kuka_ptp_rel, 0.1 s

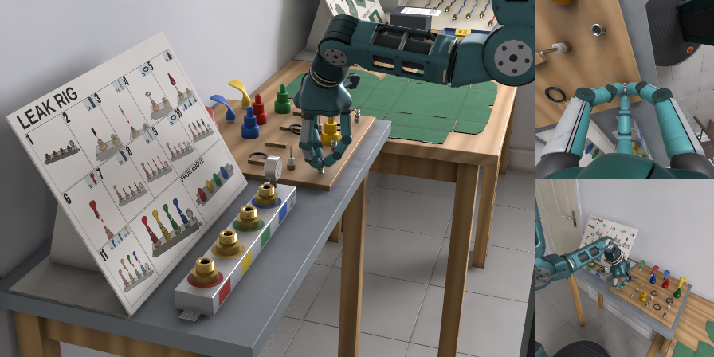R joints 16 -13 108 -31 -68 -128, 323 -122 29, 0 0 -100, -46 89 0, 6, tips 0 -11 152, 9 5 152, -11 6 152. Torso joints 842. Base. Camera 262 1167 605, 11 -90 -43, -99 -12 0

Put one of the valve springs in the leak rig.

PTP_REL {A1 -0.02, A2 -0.03, A3 0.76, A4 0.13, A5 -0.64, A6 -0.38}
GRIP(0.0)
